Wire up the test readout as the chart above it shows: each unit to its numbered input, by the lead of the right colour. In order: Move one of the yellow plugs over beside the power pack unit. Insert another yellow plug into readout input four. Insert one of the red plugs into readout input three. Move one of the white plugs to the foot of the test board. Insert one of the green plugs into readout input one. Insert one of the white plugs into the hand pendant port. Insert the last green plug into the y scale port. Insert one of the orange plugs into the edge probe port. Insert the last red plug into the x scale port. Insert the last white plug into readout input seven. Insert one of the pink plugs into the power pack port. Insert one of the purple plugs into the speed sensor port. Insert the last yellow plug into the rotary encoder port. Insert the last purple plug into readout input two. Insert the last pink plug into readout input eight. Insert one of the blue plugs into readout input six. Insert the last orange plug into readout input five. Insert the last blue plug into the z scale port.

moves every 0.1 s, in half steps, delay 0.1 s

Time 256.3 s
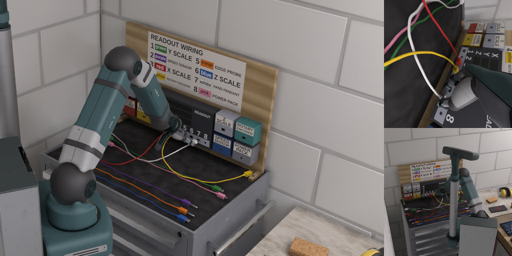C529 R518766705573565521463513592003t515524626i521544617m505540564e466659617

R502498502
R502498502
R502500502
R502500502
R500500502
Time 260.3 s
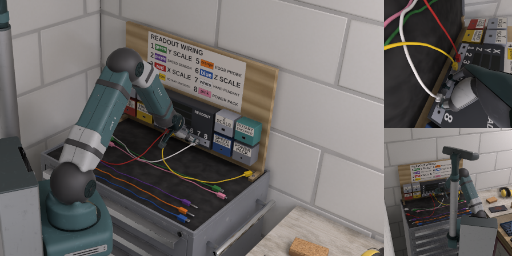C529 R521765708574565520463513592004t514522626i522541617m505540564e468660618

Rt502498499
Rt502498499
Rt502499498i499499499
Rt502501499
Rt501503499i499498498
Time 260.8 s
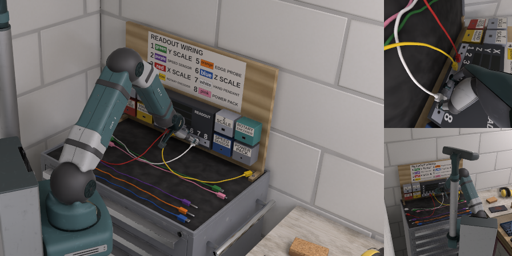C529 R521765708574565520463513592007t516519624i521542616m505540564e468660618

Rt501506500
Rt501505500i500498499
Ri500498500
Rt501505500i499497499
Ri499497499
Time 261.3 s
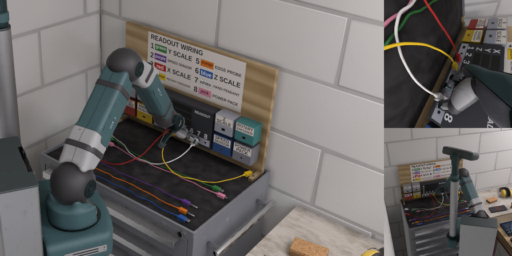C529 R521765708574565520463513592005t516521625i521542617m505540564e468660618

Rt500505500i500496498
hold
hold
hold
hold
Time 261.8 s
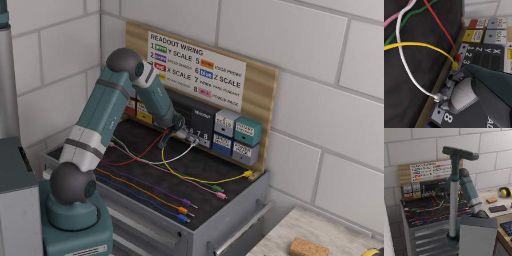C529 R521765708574565520463513592005t515521625i522542617m505540564e468660618

R497500494
R492502487
R490512485
R492522487
R493528489502500500500
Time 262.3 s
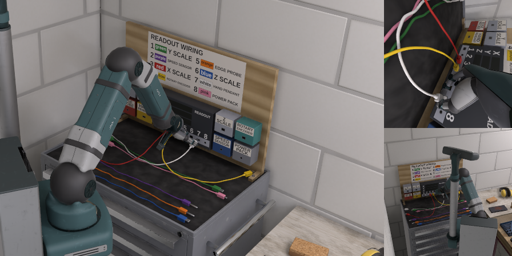C529 R519767705574565520463513592005t515521625i522542617m505540564e467660618

R495532493502502502500
R497534496
R500532500
R500534500502502502500
R500532500
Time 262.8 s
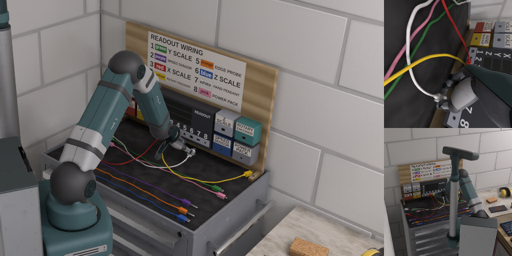C529 R518776704573565520464512593005t515521625i522542617m505540564e469665622

R500526500
R500516500
R498510498
hold
hold
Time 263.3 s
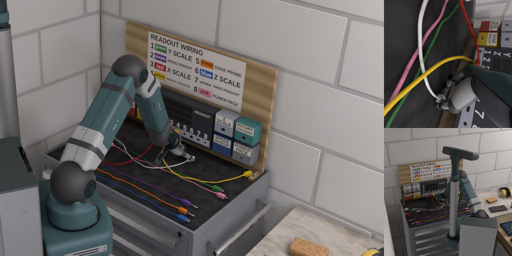C529 R518781704573566520465511593004t514521625i522541616m505540564e470667624

hold
Rt498488500i500501499
Ri500501500
Rt499489500i501502500
Rt499489499i500501500
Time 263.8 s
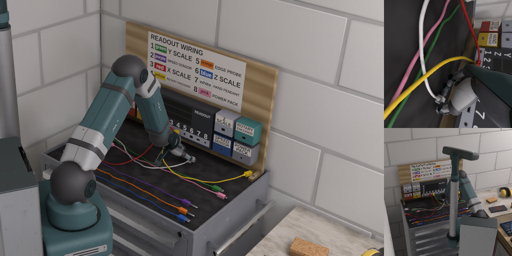C529 R518781704573566520465511593016t513510625i522542616m505540564e470667624

Ri499500500
Rt499494499i499499500
hold
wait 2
R498498498t500501500
R495498495
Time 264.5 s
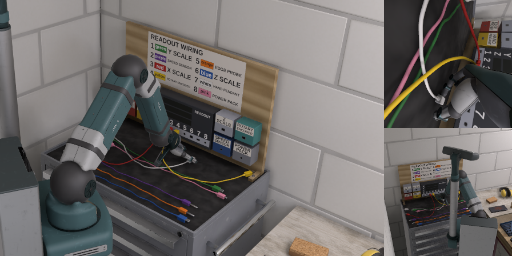C529 R518781704573566520465511593023t512502624i521541616m505540564e470667624

R493498491
R491498489
R489500489
R490500487
R496500485502502502500
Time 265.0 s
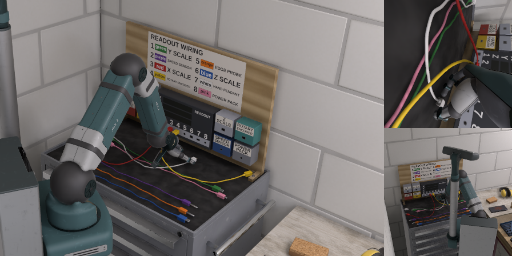C529 R515781701572566520464511593023t512503624i521541616m505540564e469665623

R500502486503506504500
R503502488505508507500
R505500493503506506500
R502500496502504502500
R502500498
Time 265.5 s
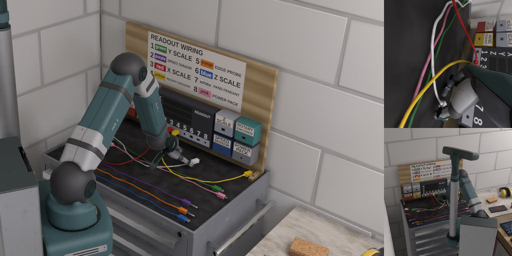C529 R516781698570568519469506595023t512503624i521541616m505540564e470665622

R500500498500500500500
R500500500
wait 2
Rt503516500i500502502
Rt501512501
Rt501510501
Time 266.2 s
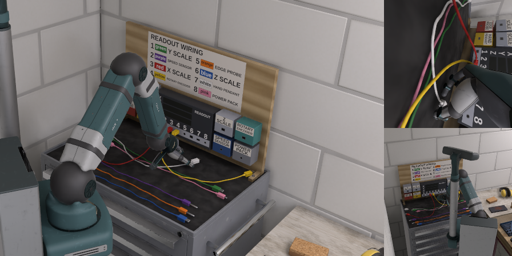C529 R516781698570568519469507595016t513510625i521542617m505540564e470665622

Rt500508501i500501501
Rt501508500i500502501
Rt501509500i500502502
Rt501509500i500503502
Rt501508500
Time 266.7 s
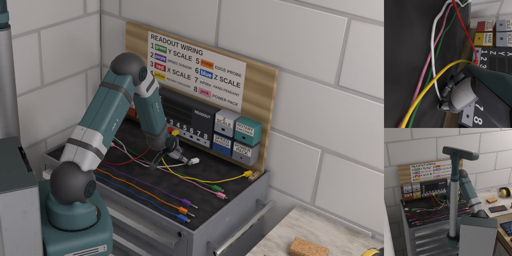C529 R516781698570568519469507595002t514524625i520543618m505540564e470665622

Rt501509499
Rt502509499
Rt502509499i500502500
Rt501509499
Rt501509499i499499499
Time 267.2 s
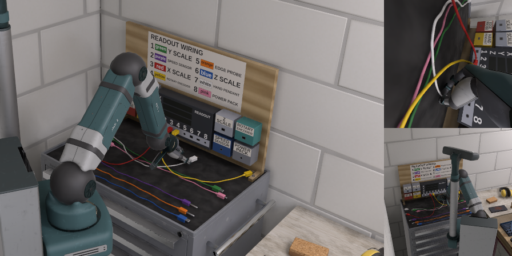C529 R516781698571568519469507595000t515532625i520545619m505540564e470665622

Rt502511498i499496498
Rt503513497i500495498
hold
hold
Rt501501498i500494497
